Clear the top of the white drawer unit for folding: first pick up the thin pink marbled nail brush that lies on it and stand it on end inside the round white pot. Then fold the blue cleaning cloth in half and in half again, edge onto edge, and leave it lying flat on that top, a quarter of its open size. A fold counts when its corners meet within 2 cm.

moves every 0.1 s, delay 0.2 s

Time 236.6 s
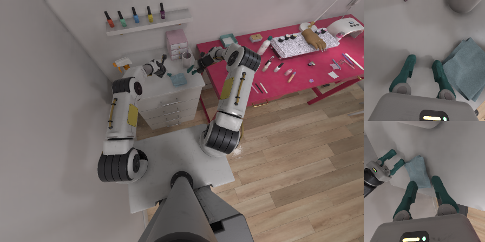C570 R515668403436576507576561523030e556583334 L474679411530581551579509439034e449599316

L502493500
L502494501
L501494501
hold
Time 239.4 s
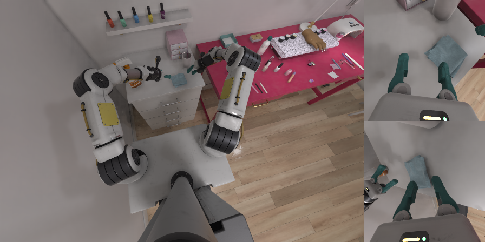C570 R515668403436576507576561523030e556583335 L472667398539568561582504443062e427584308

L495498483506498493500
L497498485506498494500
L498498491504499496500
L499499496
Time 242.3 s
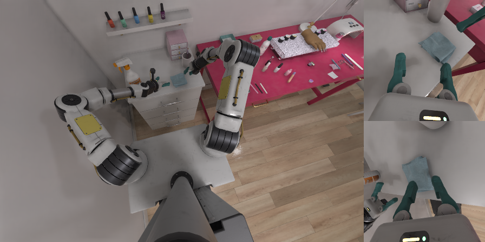C570 R510668402450585518586545525030e550575333 L471668385546552572584500446072e403600296

R489499496506501490500 L502499511496505505500
R489500496507501490500 L502498512496505505481
R488500495507501490500 L502498512496505505500
R488500495507501490500 L502500513496505505493
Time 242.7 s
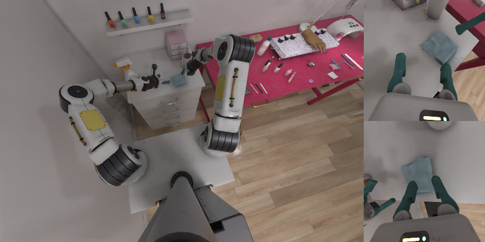C570 R506668401462589527591531527030e543570330 L471668389547559566580502440066e410593301

R488501495507501490500 L501501513497505504500
R488502495506500490500 L502502513497504504496
R488502495506500490500 L502504513498504504500
R489502495506501490500 L503505513498504504496
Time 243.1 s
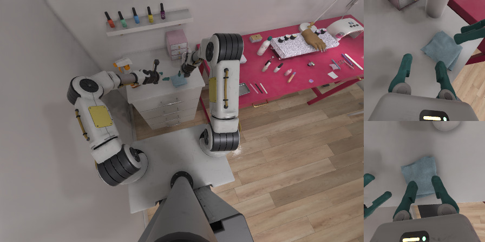C570 R501669399475590536595515528030e533566328 L472668395548565559576504435045e419589306

R490503495506501491500 L502507512498503504500
R490503495506500491500 L502507513498503504496
R491504495506500492500 L501508512498503504500
R491503496505500493500 L501509511499503503500
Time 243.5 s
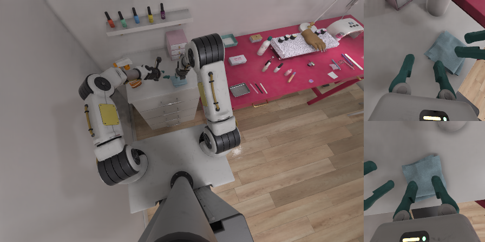C569 R492672399486589543596501529030e516566326 L469672402547570554572505431037e423592311

R492503495504500494500 L501508510499502503500
R493502496504500494500 L502507508499502502500
L501503504
L500500501501500501503
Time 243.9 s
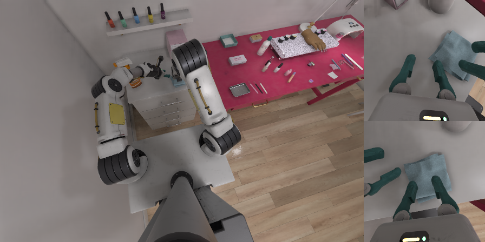C569 R489673398494587549595490529030e504568321 L469676408546573551569506428036e430598315

L500499499501500501503
L501499499500500500503
L500499499500500500503
L500499499500500500503
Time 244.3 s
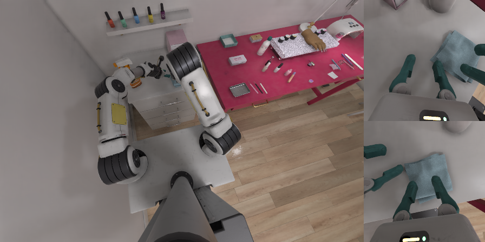C569 R488673397496586551595487529030e500569319 L470677408546573550568507427036e432600315

L500499499500500500495
R500499499
hold
hold
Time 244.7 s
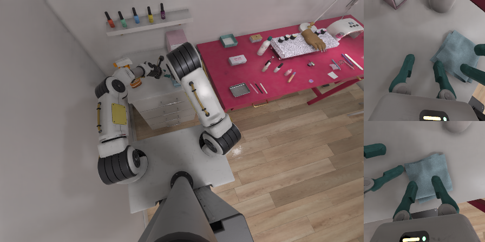C569 R488673397496586551595487529030e500569319 L470677408546573550568507427039e432600316

hold
hold
hold
L501499499
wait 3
L500500499
R500500500 L500502498
L500503498
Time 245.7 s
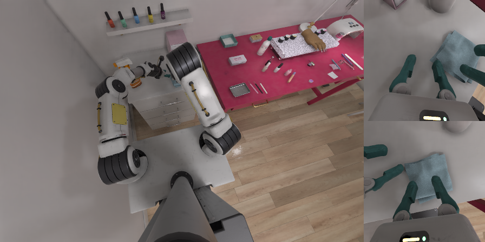C569 R488673397496586551595487529030e500569319 L470677408546573550568507427034e432600316

R500501499 L500503499
R500500499 L501502499
R500501500 L502502499
R500501500 L503502499
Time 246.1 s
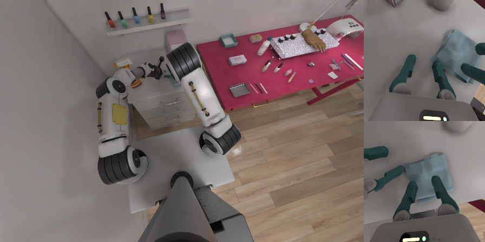C569 R488674398496586551595487529030e500570320 L470678408546573550568507427034e432601316

R500501500 L503501500
L503500499
R500500500 L503500499
L504499499
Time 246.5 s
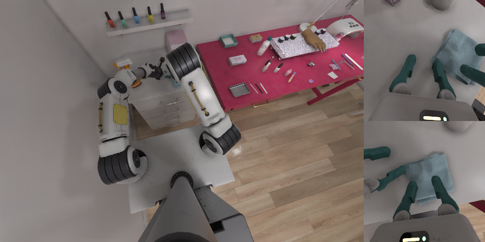C569 R488674398496586551595487529030e500570320 L471679409546573550568507427034e433602316

R500501500 L504499500
L504499500
R500500499 L505499500
R500500499 L505499500
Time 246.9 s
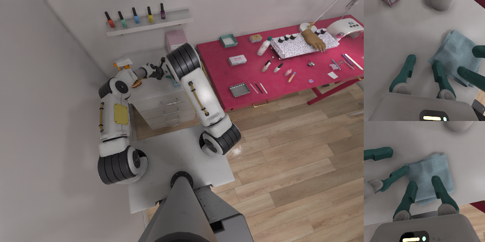C569 R488675398496586551595487529030e500571320 L472680409546573550568507427034e433602316

L504498500
L502499499
hold
hold
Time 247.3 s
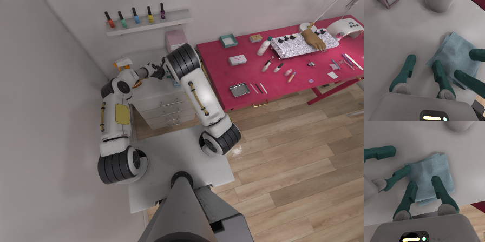C569 R488675398496586551595487529030e499571321 L474680409546573550568507427034e435603317

hold
R500500499 L500496499
L499494499
R499500498 L499493499
R499500498 L499494499
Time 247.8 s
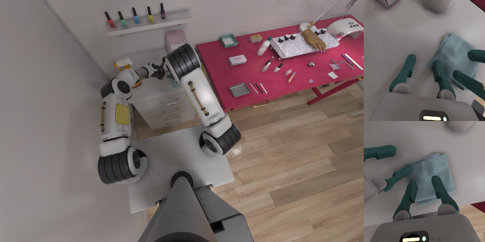C569 R488676398496586551595487529030e499571321 L474679409546573550568507427034e435602317

R499501498 L499495500
R500502499 L499496501
R500502499 L499497503
R500502499 L499498504
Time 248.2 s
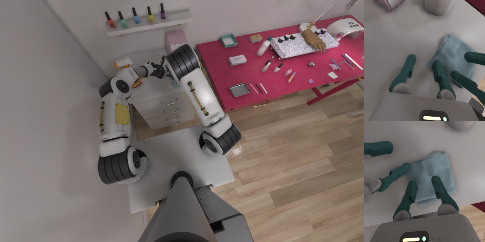C569 R488676398496586551595487529030e499571321 L473677410546573550568507427034e435601316

R500502498 L499498505
R500502498 L499498506
R500503499 L499498506
R500503499 L499500505
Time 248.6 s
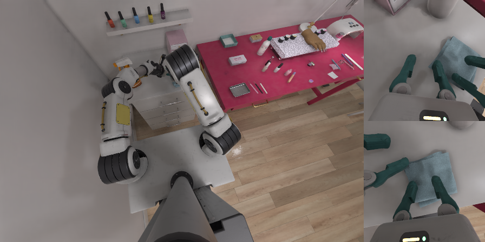C569 R488677398496586551595487529030e499572321 L473677412546573550568507427034e436602317

R500502499 L500502504
R500501499 L500504503
R500502500 L501504502
R499502500 L500504500
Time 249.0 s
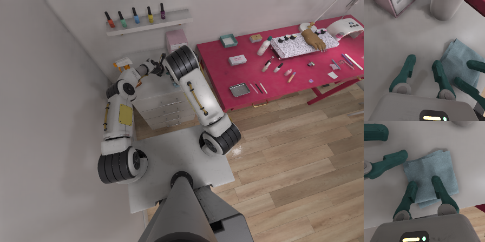C569 R487679397496586551595487529030e498573321 L473677414546573550568507427034e438606317

R499502499 L500504499
R500501499 L500504499
R501501499 L501503499
R501501499 L500502499
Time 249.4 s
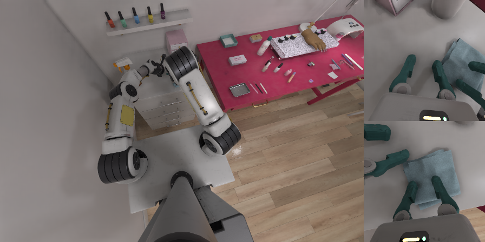C570 R491679396496586551595488528030e501573320 L477678413546573550568507427034e443608316

L500501499
hold
hold
hold
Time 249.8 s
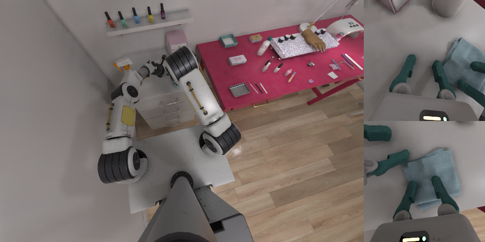C569 R487680398496586551595488529030e498574322 L473681415546573550568507427034e440611318

L501499498
L501499497
L501499496
L501499496
L501499495
L500498496
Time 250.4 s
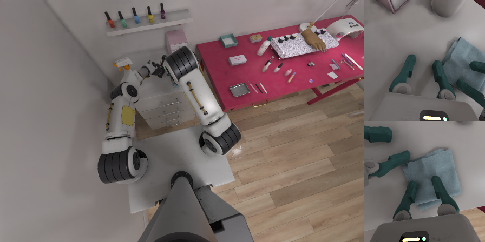C569 R487680398496586551595488529030e498574322 L473681415546573550568507427034e439610318

L500498495
L501499495
hold
L501499497
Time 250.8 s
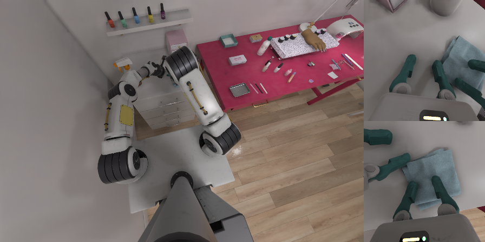C569 R487680398496586551595488529030e498574322 L473681413546573550568507427034e438608317

L501499498
hold
hold
hold
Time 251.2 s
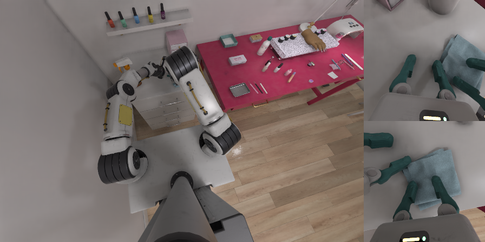C569 R487680398496586551595488529030e498574322 L474681412546573550568507427034e437607317

hold
L500498500
L500496500
L500495500
L500495498
L501495496
L502497495
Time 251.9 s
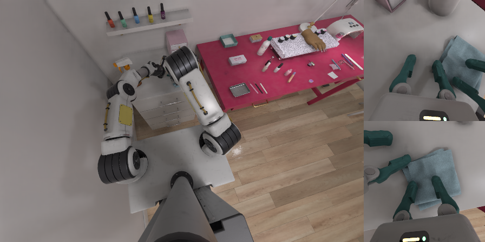C569 R487680398496586551595488529030e498574322 L474680413546573550568507427034e438607317

L502499495
L501500495
L500501496
L500502497
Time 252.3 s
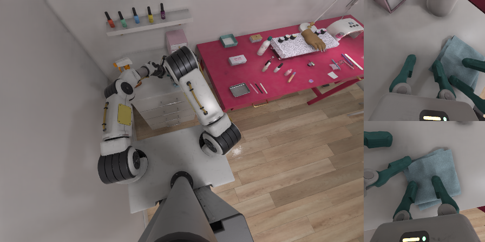C569 R487680398496586551595488529030e498574322 L474679412546573550568507427034e437604317

L501503498
L501502498
hold
hold
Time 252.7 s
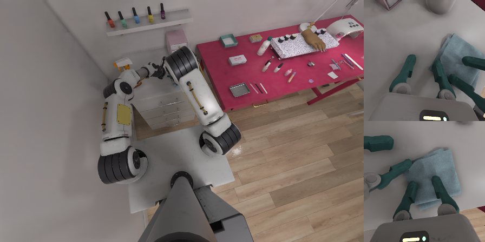C569 R487680398496586551595488529030e498574322 L474680411546573550568507427034e436604317

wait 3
R500500498
R501500497 L500500499
R501500497
R501500497
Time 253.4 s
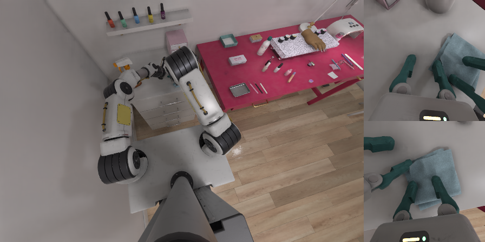C569 R487681397496586551595488529030e498574322 L474681411546573550568507427034e436605317

R500500497
R500500496
hold
R500500497
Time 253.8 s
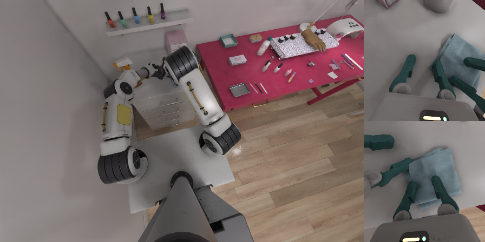C569 R487681397496586551595488529030e498574322 L474681411546573550568507427034e436605317

hold
R500500497
hold
hold
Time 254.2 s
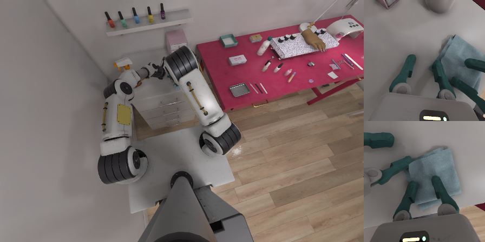C569 R487681396496586551595488529030e498574322 L474681411546573550568507427034e436605317

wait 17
L500499500
L500496500
L500494499
L500493499
L500495499
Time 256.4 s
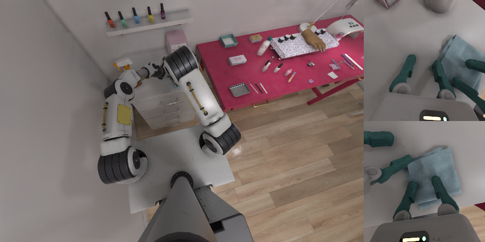C569 R487681396496586551595488529030e498573322 L474680411546573550568507427034e436605317

L500496501
L499498503
L499499504
L498500504
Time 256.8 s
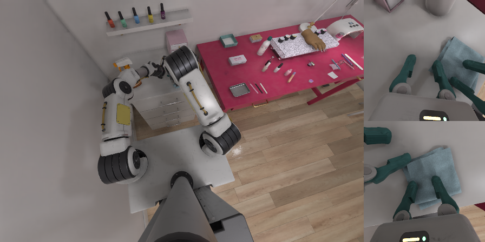C569 R487681396496586551595488529030e498573322 L474678411546573550568507427034e436603317

L499501502
L499502501
L500505500
L500506500
